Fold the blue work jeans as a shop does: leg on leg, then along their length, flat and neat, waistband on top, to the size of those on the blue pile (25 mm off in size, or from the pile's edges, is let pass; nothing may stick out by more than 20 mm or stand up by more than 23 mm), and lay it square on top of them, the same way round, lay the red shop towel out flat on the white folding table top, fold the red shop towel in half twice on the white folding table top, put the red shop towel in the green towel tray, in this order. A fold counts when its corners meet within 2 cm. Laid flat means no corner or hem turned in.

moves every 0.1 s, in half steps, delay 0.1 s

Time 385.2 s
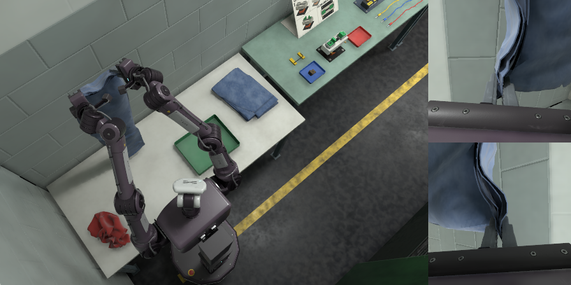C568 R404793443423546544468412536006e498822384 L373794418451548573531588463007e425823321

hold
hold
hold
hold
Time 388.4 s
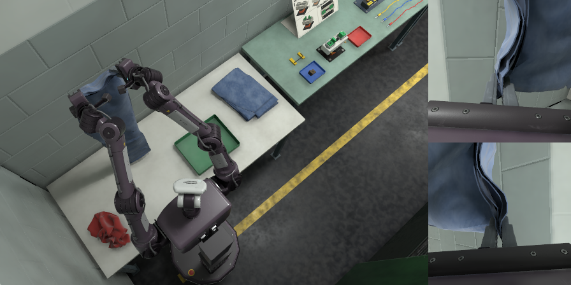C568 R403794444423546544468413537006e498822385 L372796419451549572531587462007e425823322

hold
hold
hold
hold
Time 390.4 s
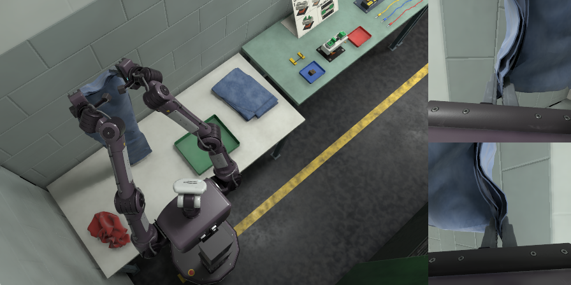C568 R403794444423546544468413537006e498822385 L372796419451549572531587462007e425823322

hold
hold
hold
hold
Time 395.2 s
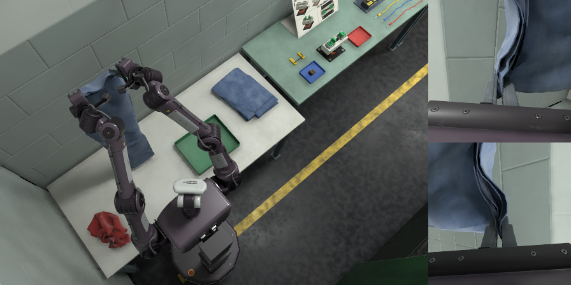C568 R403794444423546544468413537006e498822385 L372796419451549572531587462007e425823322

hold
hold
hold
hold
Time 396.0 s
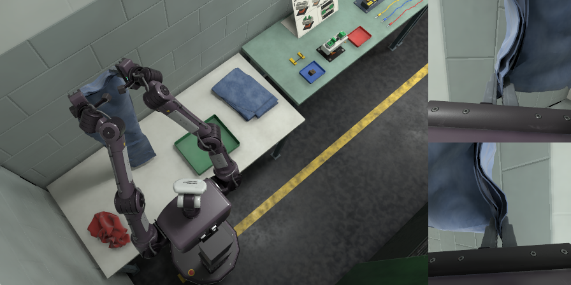C568 R403794444423546544468413537006e498822385 L372796419451549572531587462007e425823322

hold
hold
hold
hold
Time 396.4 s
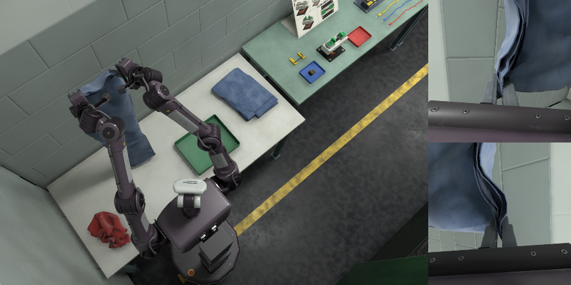C568 R403794444423546544468413537006e498822385 L372796419451549572531587462007e425823322

hold
hold
hold
hold
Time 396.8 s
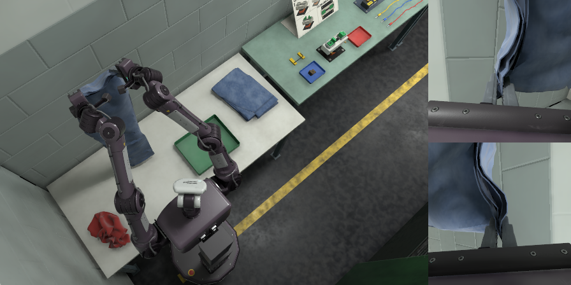C568 R403794444423546544468413537006e498822385 L372796419451549572531587462007e425823322

hold
hold
hold
hold
hold
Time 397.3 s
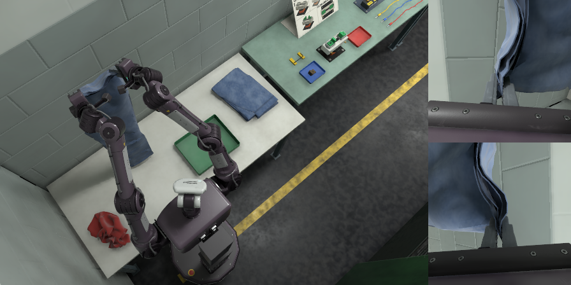C568 R403794444423546544468413537006e498822385 L372796419451549572531587462007e425823322

hold
R524502472502502501500 L520500475500500500500
R542508449500502500500 L537506453498502496500
R554524438493502493500 L548526443490502490500
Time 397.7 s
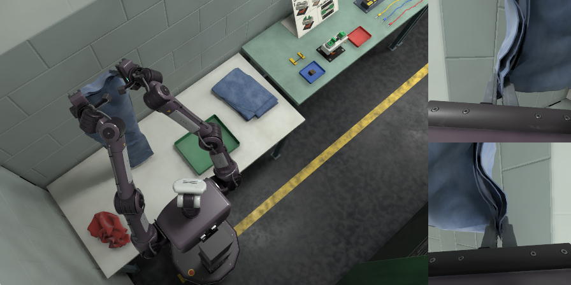C568 R404795443423547544468413537006e502821386 L373796418452550572532587461008e425822320

R551544443483500486500 L544546445481500485500
R535540459486500488500 L532542459485500487500
R521530476493500493500 L521530476493500493500
R512538482493500493500 L514538483491500492500
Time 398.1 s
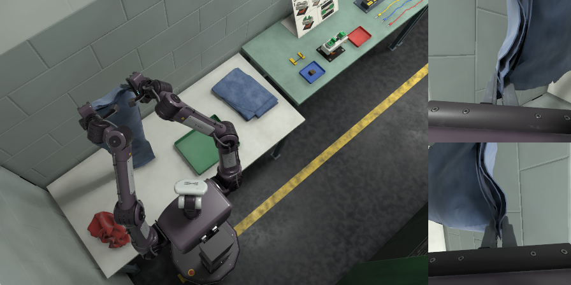C568 R415802431427555541463418544006e513820387 L382803407457560567538579453008e425819311

R510552482488500492500 L512554482488500489500
R510566485487500491500e521508522 L513568485485500490500
R511568488486500488500e522506517 L513570485485500490500
R516544484491500492500 L515544481491500492500
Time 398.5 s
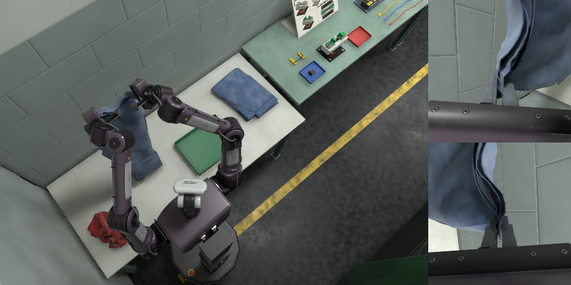C568 R416814429431562536458424550006e519821391 L385816404461569561544572446008e421818306

R516516480 L515514478496500495500
R513504480498500499500 L513504480e504500493
R510502485 L510504485498500499500
R506502492
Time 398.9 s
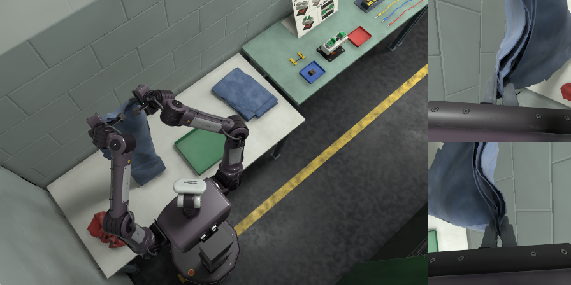C568 R419821426433567533455428554006e523822393 L387822401464573558546568443008e418818301

R502500497 L499500497e504498501
hold
hold
hold
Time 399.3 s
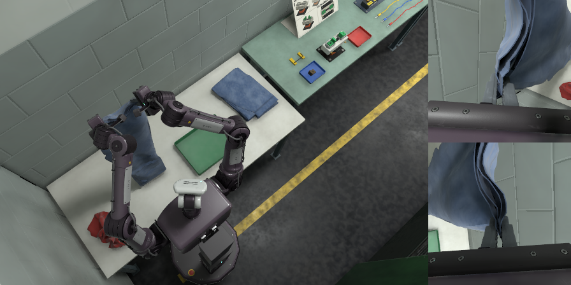C568 R419821425433567533455429554006e524822393 L387823401464574557547567443008e419817300

hold
hold
hold
hold
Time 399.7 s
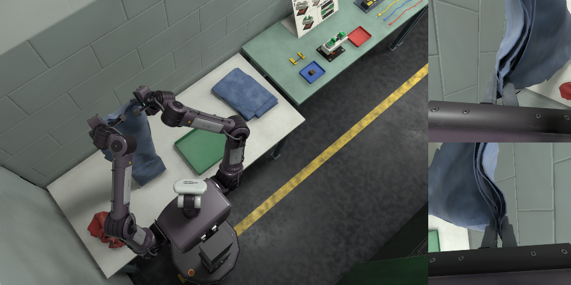C568 R419821425433567533455429554006e524822393 L388823401464574557547567443008e419817300

hold
hold
hold
hold
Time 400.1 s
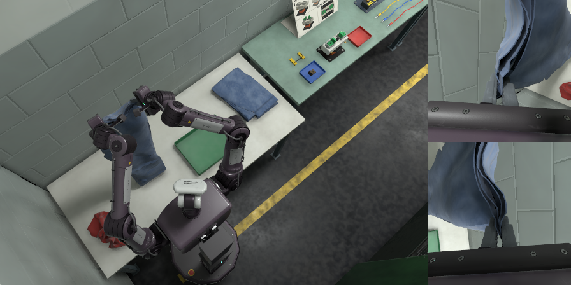C568 R419821425433567533455429554006e524822393 L387823401464574557547567443008e419817300

hold
hold
hold
hold
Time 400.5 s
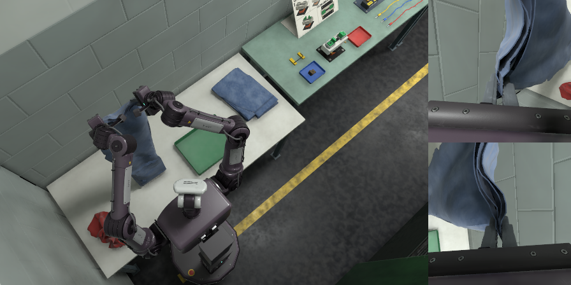C568 R419821425433567533455429554006e524822393 L388823401464574557547567443008e419817300

hold
hold
hold
hold
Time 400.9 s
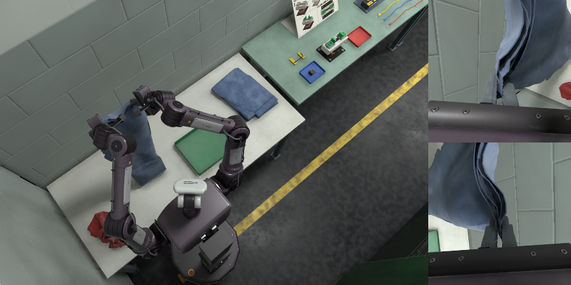C568 R419821425433567533455429554006e524822393 L387823401464574557547567443008e419817300

hold
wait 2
R498498499 L498498499 B498499500
R493498500 L493498500 B496499500
R491498503 L492498502 B494498499
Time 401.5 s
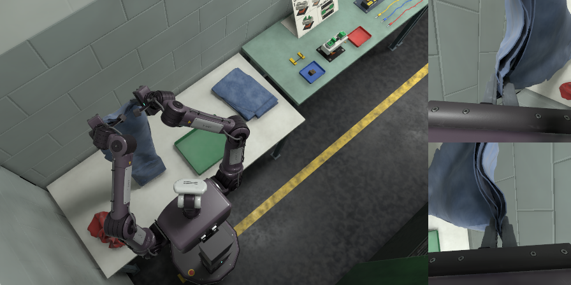C568 R419821425433567533455429554006e524822393 L387823401464574557547567443008e419817300

R488496504 L489496502 B492497499
R484496506500498500500 L485496504 B490497499
R483498508 L483496508 B488497499
R479498510 L477498509 B487496498
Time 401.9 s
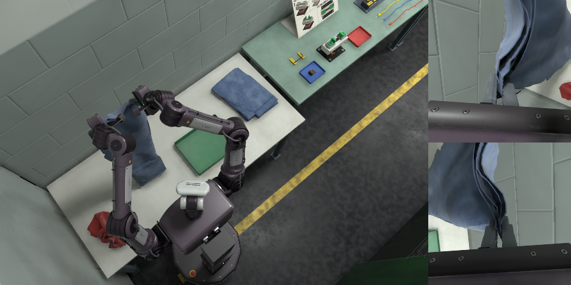C568 R418821426433567533455429554006e523822391 L387823401464574557547567443008e422818301

R476498510 L474498509 B486495498
R475498512 L475498512 B486495499
R475498512 L477498513 B486496499
R475498512 L476498510500498500500 B486496498
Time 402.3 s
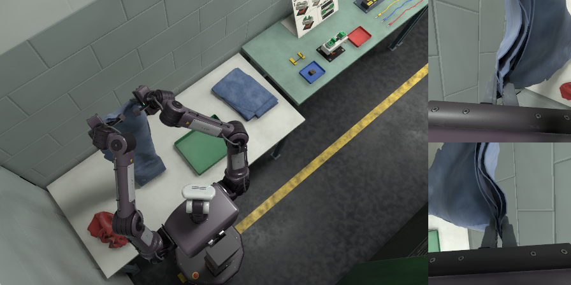C568 R419821426434567533455429554006e522822386 L387823402465574558546567442008e428819303

R476496510 L474498509 B487496498
R477496509 L478498507 B488496499
R482498509500498500500 L481498507 B489497499
R486498507 L485498504 B490497499
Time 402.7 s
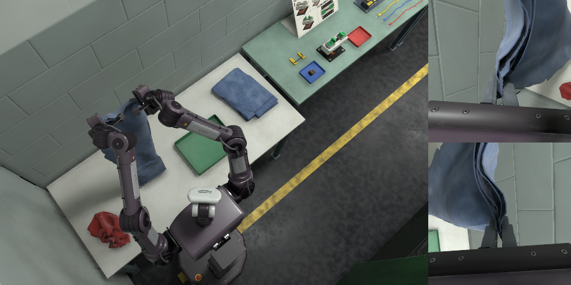C568 R418821426434567533455429554006e520822382 L387823402465574557547567442008e432821305

R488498504 L489496502 B492498499
R493498500 L493498500 B495498500
R497498501 L496498499 B497499500
hold
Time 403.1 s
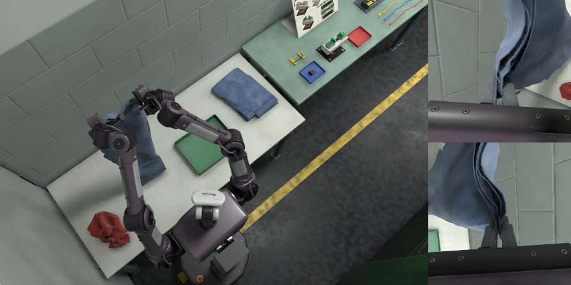C568 R419821426434567532454429554006e519823379 L387823401465574557547567442008e435822307

hold
hold
R504496493
hold
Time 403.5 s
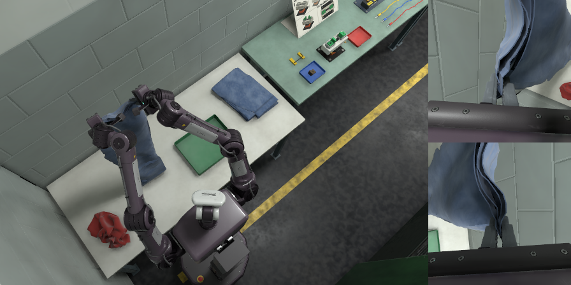C568 R418821426434567532454429554006e519823379 L386823402465574557547567442008e435822307

hold
hold
hold
hold
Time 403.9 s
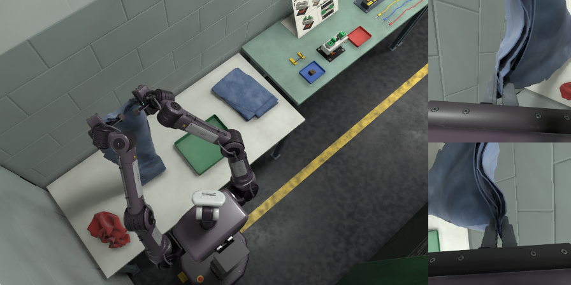C568 R419821426434567533455429554006e519823379 L387823402465574557547567442008e435822307

R502500497502500501500
hold
hold
hold
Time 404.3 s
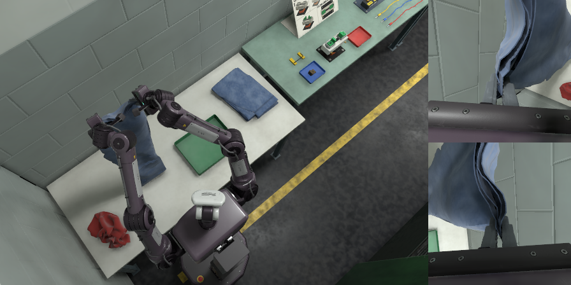C568 R418821426433567533455428553006e520823379 L387823402465574557547567442008e435822307

hold
hold
hold
hold
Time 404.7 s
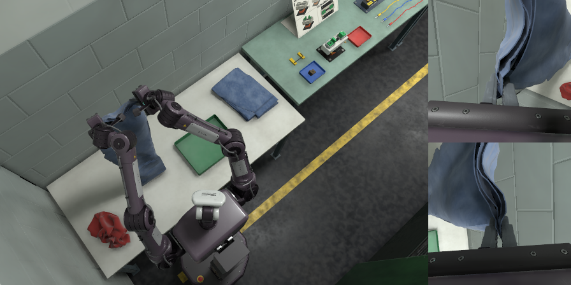C568 R418821426433567533455428553006e520823379 L387823402465574557547567442008e435822307

hold
hold
hold
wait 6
R514502490 L514502490
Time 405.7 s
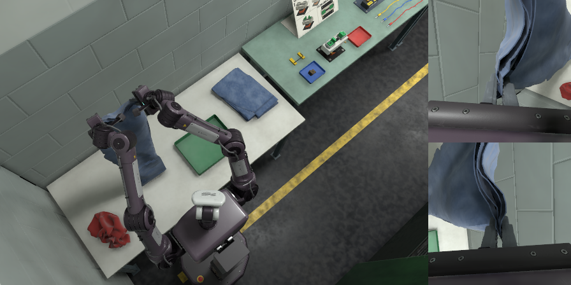C568 R418821426433567533455428553006e520823379 L387823402465574557547567442008e435822307

R523506484 L525504485
R528506480 L528504480
R531506480 L529504479
R530506484 L526506479
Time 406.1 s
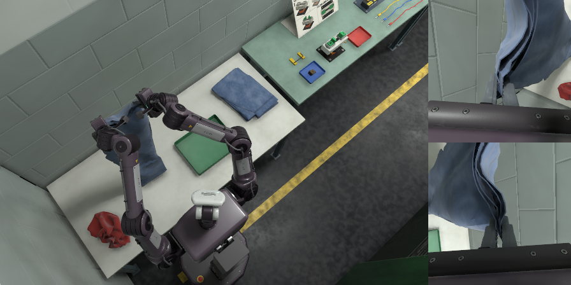C568 R422823423433567533455428553006e526823382 L391824399465574557547567442008e434821302

R527508489 L524508482
R522510489 L521508483
R522510486 L521506483
R523508484 L524504482
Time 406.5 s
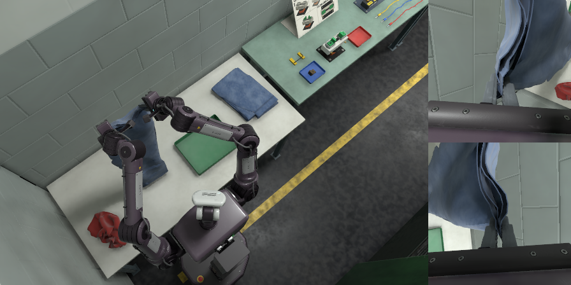C568 R428825421433567533455428553006e533824385 L396826396465574557547567442008e432819296

R523506484 L525504481
R524506482 L525506481
R524506482 L524508482
R521508483 L523508484
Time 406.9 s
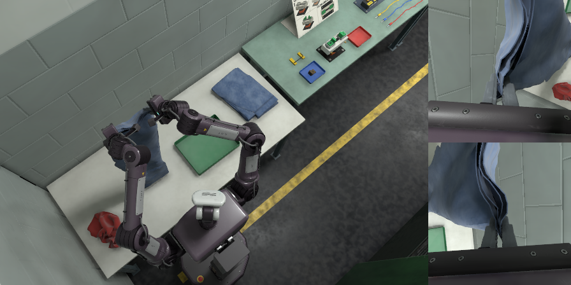C568 R433827418433567533455428553006e540825387 L401828393464574558546567442008e430819290

R521508483 L525506485
R523508484 L526504486
R525506485 L525502485
R518502488 L516500487
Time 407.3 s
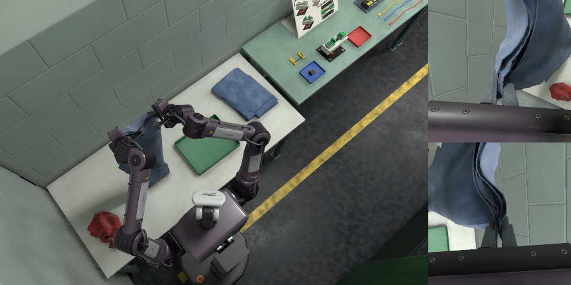C568 R437829415433567533455428553006e544826388 L406829391464574557547567443008e430819287

R507500493
hold
hold
hold
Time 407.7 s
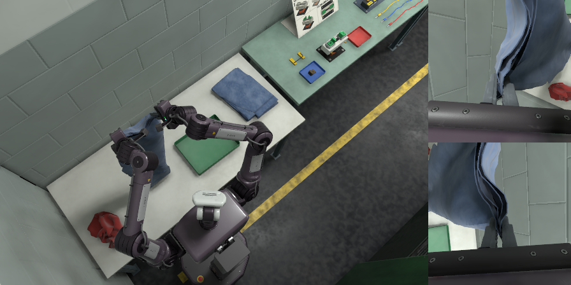C568 R438830415433567533455428553006e546826389 L407830390465574557547567442008e430819286

hold
L503496495500500500500
hold
hold
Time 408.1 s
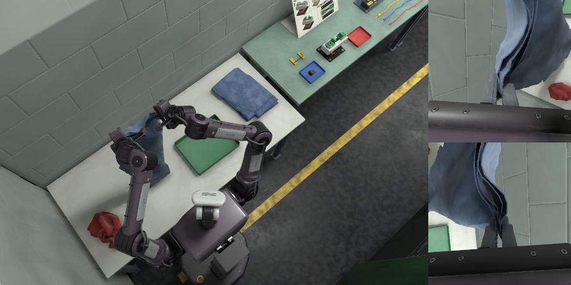C568 R438830415433567533455428553006e546826389 L407830390465574557547567442008e430819286

hold
hold
hold
hold
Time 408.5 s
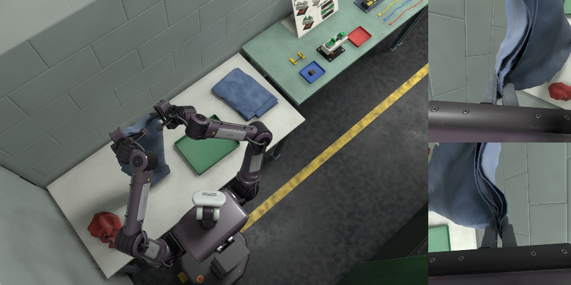C568 R438830415433567533455428553006e546826389 L407830390465574557547567442008e430819286

hold
hold
hold
hold
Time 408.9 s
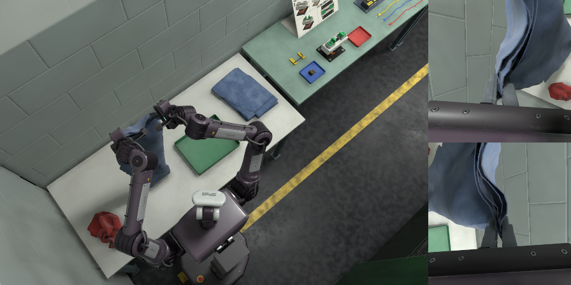C568 R438830415433567533455428553006e546826389 L407830390465574557547567442008e430819286

hold
hold
hold
hold
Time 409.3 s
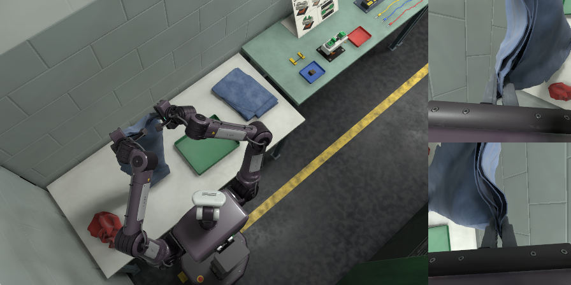C568 R438830415433567533455428553006e546826389 L407830390465574557547567442008e430819286

hold
hold
hold
hold
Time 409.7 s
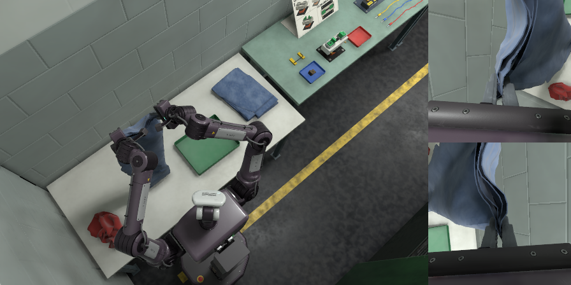C568 R438830415433567533455428553006e546826389 L407830390465574557547567442008e430819286

hold
hold
hold
hold
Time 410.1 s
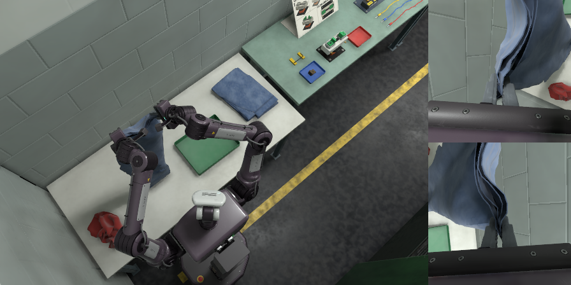C568 R438830415433567533455428553006e546826389 L407830390465574557547567442008e430819286

hold
hold
hold
hold
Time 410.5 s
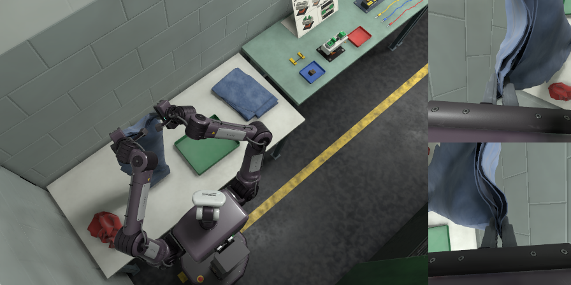C568 R438830415433567533455428553006e546826389 L407830390465574557547567442008e430819286

hold
hold
hold
hold
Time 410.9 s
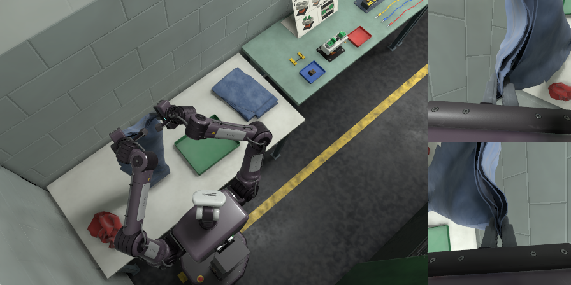C568 R438830415433567533455428553006e546826389 L407830390465574557547567442008e430819286

hold
hold
hold
hold
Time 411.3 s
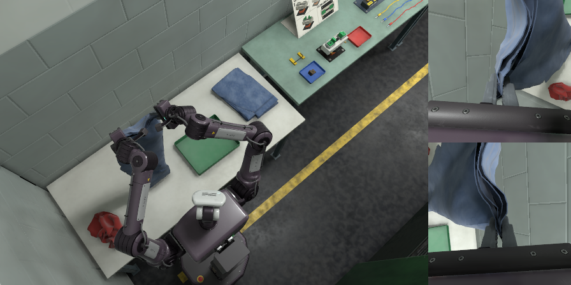C568 R438830415433567533455428553006e546826389 L407830390465574557547567442008e430819286

R499498497 L499498497 B498500500
R494498501 L497498501 B496499500
R493496503 L494496501 B495498500
R493496503 L492496504 B493498500
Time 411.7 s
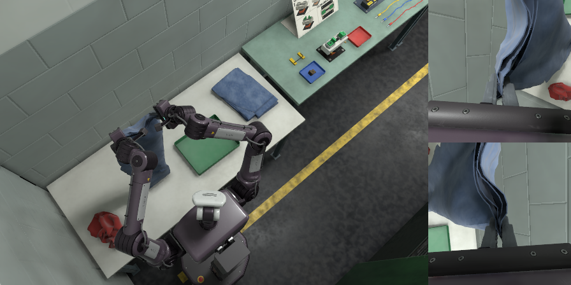C568 R437830415433567533455429553006e546826388 L407830390465574557547567442008e430819286

R490498508 L488498507 B491498500
R486498510 L486496507 B489497501
R483496510 L483496510 B488496501
R480498511 L482498512 B487496500
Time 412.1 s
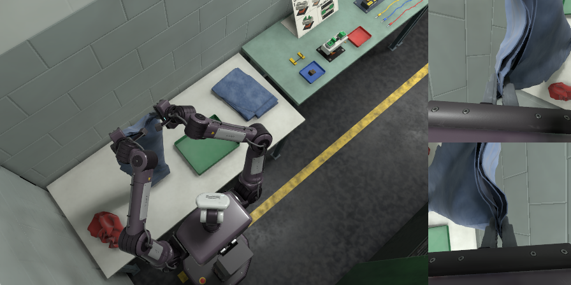C568 R438830415433567533455429553006e546826386 L406830390465574557547567442008e433819286

R481498514 L481498514 B487496500
R480498515 L478496514 B486496500
R478498514 L477496513 B485496500
R478498514500502500500 L478498514 B485496501
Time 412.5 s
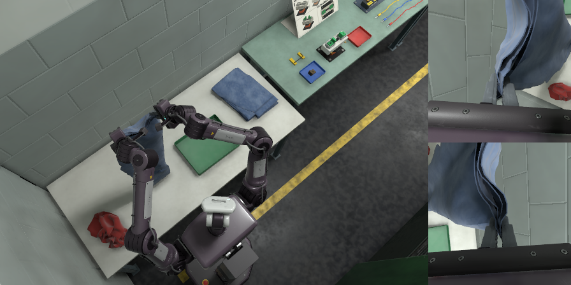C568 R438830415433567533455429553006e546826383 L407830391465574557547567442008e438820288

R478496511 L479496513 B485496501
R478496511 L478496511 B486496500
R479498513e468498490 L479496513 B486496500
R481498514 L481498514 B487496500
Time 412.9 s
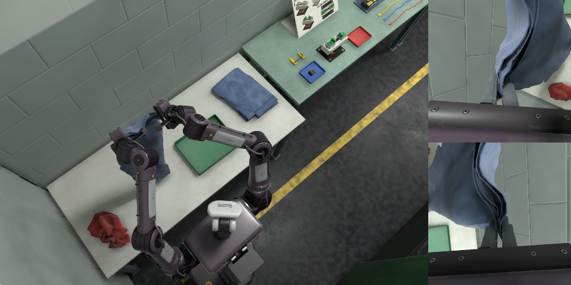C568 R438830415434567533455429554006e545825376 L407830391465574557547567442008e445821289

R484496513 L483498510 B488496500
R486498510 L486496507 B489497501
R488498507 L487498508 B490497501
R491498503 L489498505 B492498500
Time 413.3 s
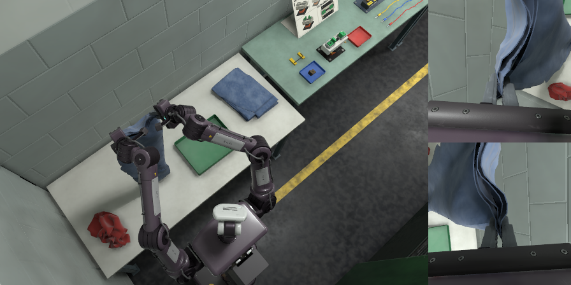C568 R438830415433567533455429554006e545826373 L407830391464574557547567442008e449823291

R493496503 L492496502e503504517 B494499500
R494498501 L496498499 B496499500
R496498499 L497498498 B498499500
R501498498
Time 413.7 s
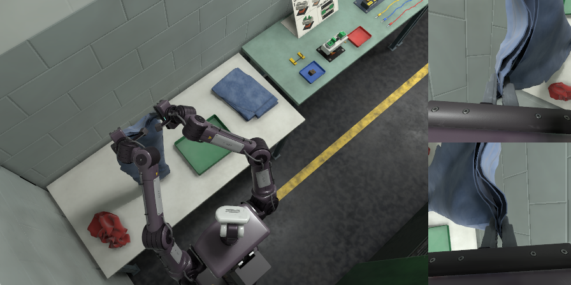C568 R438830415433567533455429554006e544826371 L407830390464574557547567442008e452823291

hold
hold
hold
hold
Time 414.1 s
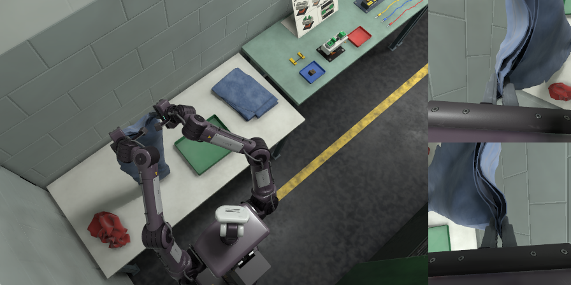C568 R438830415433567533455429554006e544826371 L407830391464574557547567442008e452823291

R503498495502500501500 L504498493
hold
L502500497
hold
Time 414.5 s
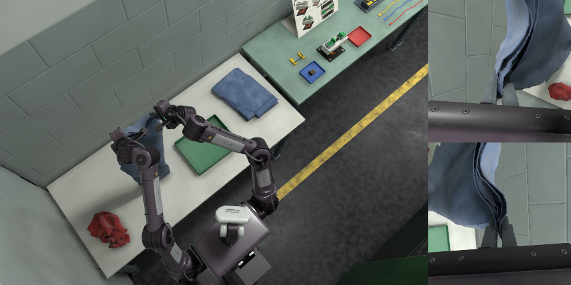C568 R438830415433566533455428553006e545826371 L407830391464574557547567442008e452823291

hold
hold
hold
hold
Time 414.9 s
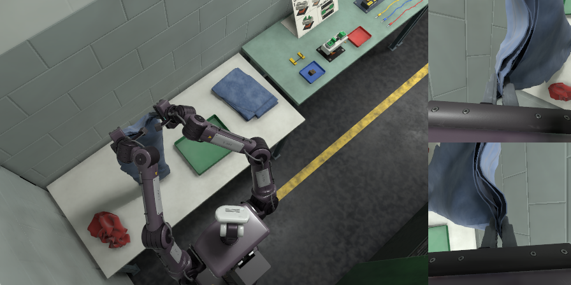C568 R437830415433567533455428553006e545826371 L407830391464574557547567442008e452823291

hold
hold
hold
hold
hold
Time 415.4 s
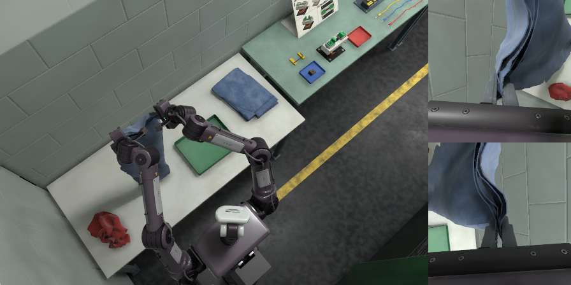C568 R438830415433566533455428553006e545826371 L407830391464574557547567442008e452823291

hold
hold
hold
hold
hold
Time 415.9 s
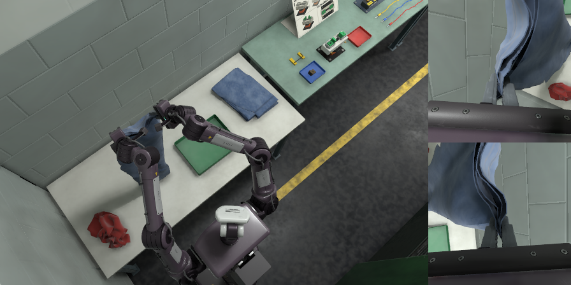C568 R438830415433566533455428553006e545826371 L407830391464574557547567442008e452823291

hold
hold
hold
R512504489 L511502488
R522508481 L521506480
